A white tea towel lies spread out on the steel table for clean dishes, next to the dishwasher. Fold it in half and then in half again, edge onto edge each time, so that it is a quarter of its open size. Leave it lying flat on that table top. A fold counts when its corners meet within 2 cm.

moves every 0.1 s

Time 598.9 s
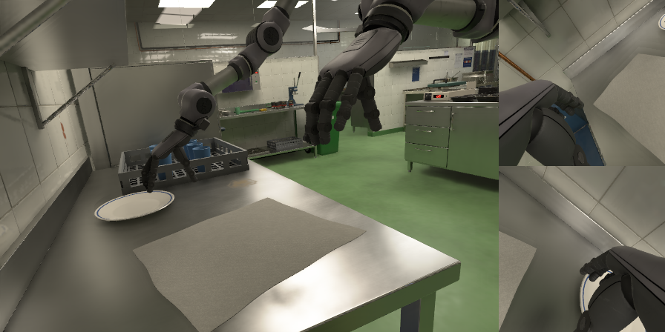C515 R440553429500600500407500463096t515488623i526605624m505606625r484606622l460602603e513463489 L531517355500600500593500537096t515512623i526395624m505394625r484394622l460398603e629475395

hold
R498502506501502502500t500503501i500497501m500496500r500496500l501497501 L500502501499498500500t500497501i500503501m500504500r500504500l501503501
R494504515504505505500t500507501i499493501m500493500r501493500l501495503 L501505502498495500500t500493501i499507501m500507500r501507500l501505503
R489505528507510510500t500510501i499490501m500490500r501490500l501493503 L503508504497491500500t500490501i499510501m500510500r501510500l501507503
R482504539508513515500t500511500i499490500m500490500r501490500l501494503 L504510505495487500500t500489500i499510500m500510500r501510500l501506503
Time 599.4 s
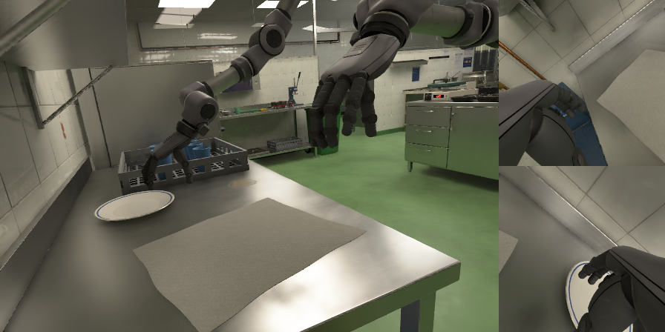C515 R437555435493600505405495469088t515495624i525598626m505599625r485599622l461597606e515465490 L532519356500600497590501544088t515505624i525402626m505401625r485401622l461403606e628477400

R479502547508514520500t500510500i499491500m500489500r501490500l501495502 L504510506493486501500t500490500i499509500m500511500r501510500l501505502
R476497552508514523500t500510500i499490500m500489500r501490500l501494502 L504509507491488501500t500490500i499510500m500511500r501510500l501506502
R478492552506512525500t500506500i500496500m500495500r500495500l502492502 L505507506489490501500t500494500i500504500m500505500r500505500l502508502
R480488551505509526500t500506500i500497500m500495500r500495500l502492501 L505507505488491501500t500495500i500503500m500505500r500505500l502508501
R484484547504504526500t500502500i500501500m500499500l501495501 L505506505487494501500t500499500i500499500m500501500l501505501
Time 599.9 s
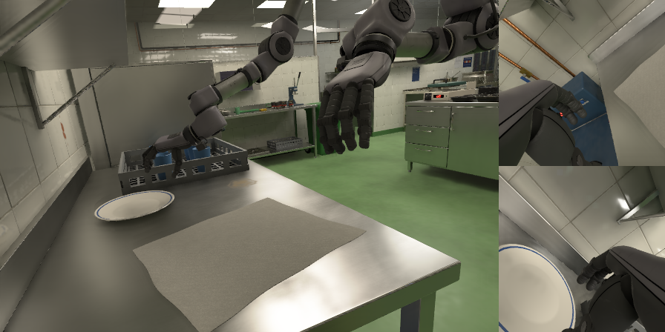C515 R422552463454586520411455489062t515509624i524586626m505585625r486586622l464584609e522470493 L534523358501598479578512561062t515492624i524414626m505415625r486414622l464416609e624480421

R486480540503499526500t500510500i500495500m500497500 L506505505486498501500t500490500i500505500m500503500r500503500
R492480530501492523500t500501500i500499500 L505505506485502500500t500499500i500501500
R496480519500487521500t500501500m500499500 L504505506484505499500t500499500m500501500
R502482506498482517500t500497500i500499500 L502505509484509499500t500503500i500501500
R507484493497477513500t500498500 L500505511483513498500
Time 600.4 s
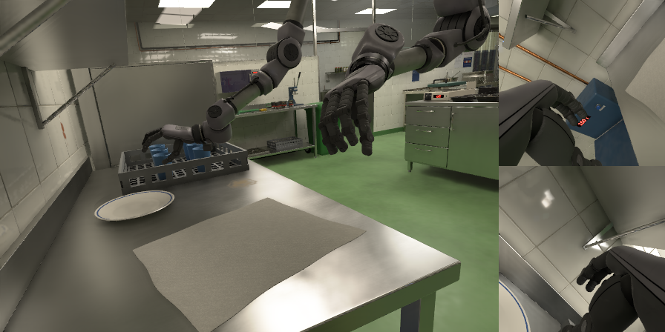C515 R418542473425566508434428477057t515512624i524585626m505584625r486584622l464584610e528475498 L536525361500590456582525552058t515489624i524415626m505416625r486416622l464416610e626478433

R514490482497473507500 L497507517484518498500
R518494473497471502500 L493507521485521498500
R522499466498471497500 L490508525487524498500
R526501461498470494500 L487510530488527497500
R529503460499470491500 L484512535490530497500
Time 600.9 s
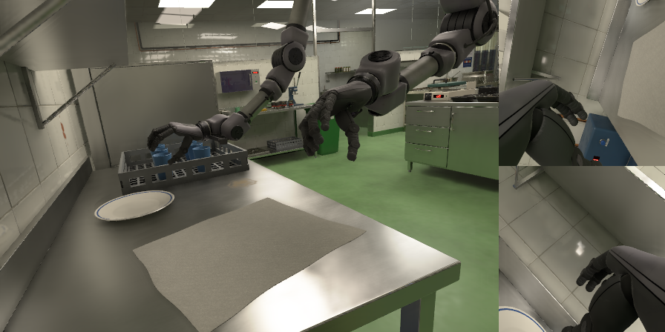C515 R430539456433566465454427450058t515511624i524583626m505584625r486584622l464584610e533478503 L530529374481575437596528504058t515490624i524417626m505416625r486416622l464416610e632475435

R529502460500472489500 L481512538491531497500e505501488
R527500462502474488500 L478512542493533497500e501503484
R526498463504475488500 L475513546495536496500e494505484
R522495468506477488500 L473512552498539495500
R519492471507478488500 L472511559500543493500
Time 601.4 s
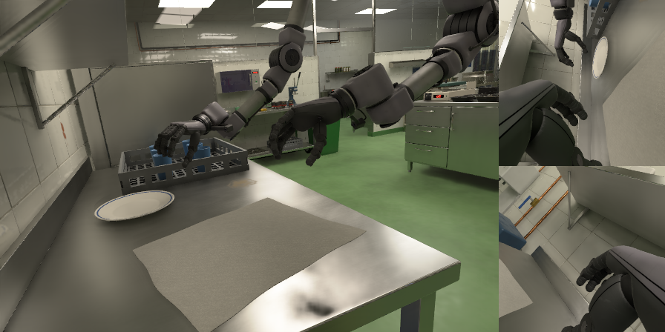C515 R444539438467580449467440427058t515511624i524583626m505584625r486584622l464584610e530477505 L516536399451572451581518444058t515490624i524417626m505416625r486416622l464416610e630477430

R516491478509481489500 L479511559502545490500
R512490483512482489500 L486511558503548486500
R507490490516485490500 L495507548503549481500
R501490497518489490500 L503503535502547476500
R495491506521493491500 L512494516500545470500
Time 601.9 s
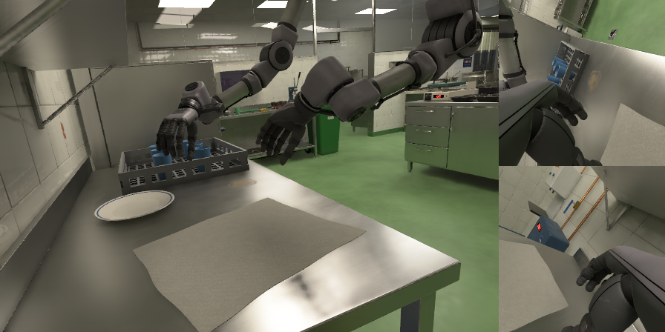C515 R450535433493594468479467408058t515511624i524583626m505584625r486584622l464584610e523474506 L512541425456590497518505402058t515490624i524417626m505416625r486416622l464416610e612482420

R489491515524497492500 L518484499497542465500
R485492519523501494500 L517477486495533467500
R487493517517504496500 L513476482495522473500
R492496512510503498500 L508482487497512483500
R496498506 L502491493
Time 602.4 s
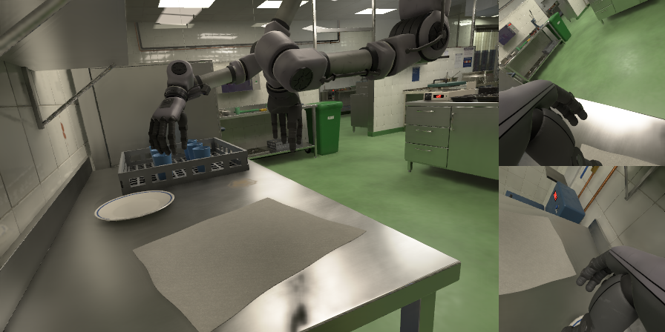C515 R444532441499600498476498403058t515511624i524583626m505584625r486584622l464584610e515470506 L522532420500600502476502403058t515490624i524417626m505416625r486416622l464416610e589483412

L500497498500501498500
hold
hold
R500502500 L499502500
R500508500e500508500 L499507500e500508500
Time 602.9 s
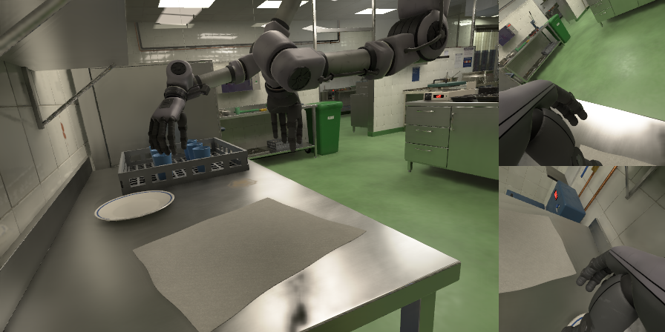C515 R444533441499600498476498403058t515511624i524583626m505584625r486584622l464584610e515470507 L521533420501600502475502403058t515490624i524417626m505416625r486416622l464416610e588482411

R500515500e500516500 L500515500e500516500
R501522500e500522499 L500522500e500522500
R500527500e499522499 L500527500e500522500
R500527499e499521499 L500526500e500522500
R500523499e500521499 L500523500e500522500
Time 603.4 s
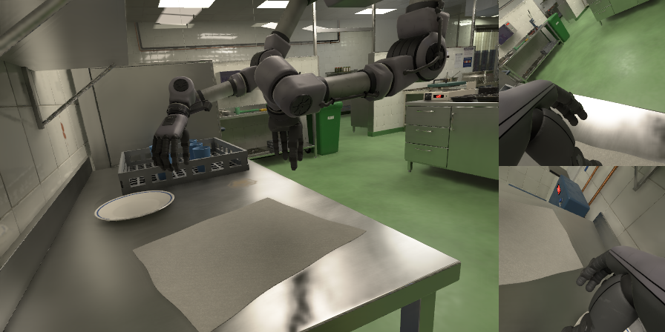C515 R444544441499600498476498403058t515511624i524583626m505584625r486584622l464584610e514480506 L521544420501600502475502403058t515490624i524417626m505416625r486416622l464416610e588492411

R500520500500501500500e501522500 L500520500e500521500
R500521500e500522500 L500521500e500521500
R500521500e500521500 L500521500e500521500
R500521500e500521500 L500521500e500522500
R500520500e500521500 L500520500e500521500
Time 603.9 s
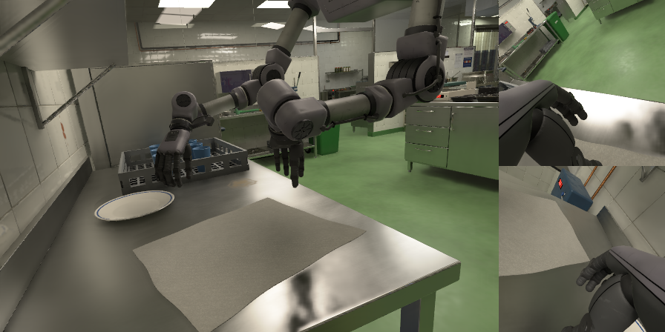C515 R444556441499600498475498403058t515511624i524583626m505584625r486584622l464584610e514491506 L521556420501600502475502403058t515490624i524417626m505416625r486416622l464416610e588503411

R500521501e500521500 L500520500e500521500
R500517500e500521501 L500517500e500521500
R500509500e501517501 L500509500e500516500
hold
hold
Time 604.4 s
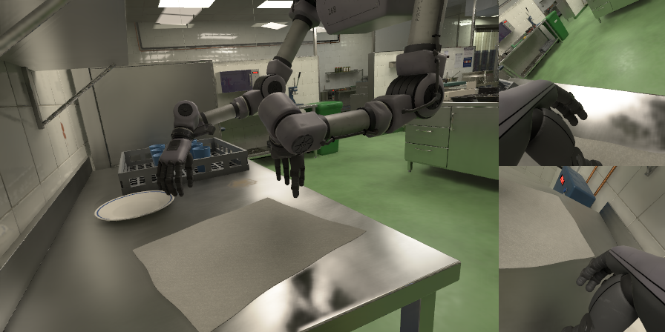C515 R444561441499600498475498403058t515511624i524583626m505584625r486584622l464584610e515500507 L521561420500600502475502403058t515490624i524417626m505416625r486416622l464416610e588512411

hold
L500501500
hold
B501498503
B502495510
B505489521
